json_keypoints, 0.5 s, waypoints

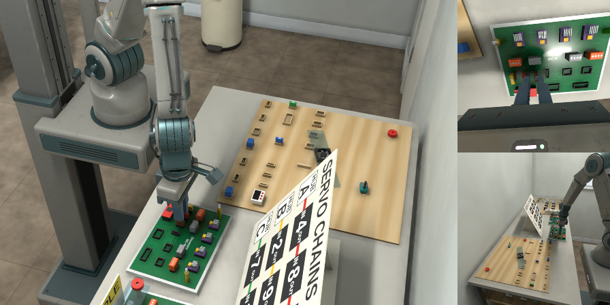R 321 -279 909, 1 0 -100, -7 -100 0, 13. Base. Camera 653 -1046 1835, -21 71 -67, 96 28 0
{"arm": {"points": [320.7, -278.1, 1029.2, 322.4, -262.2, 909.2, 320.2, -294.8, 909.3]}, "base": [0.0, 0.0, 0.000]}

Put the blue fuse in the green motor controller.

{"arm": {"points": [398.9, -98.5, 1037.8, 400.1, -78.0, 917.8, 398.5, -118.7, 917.8]}}
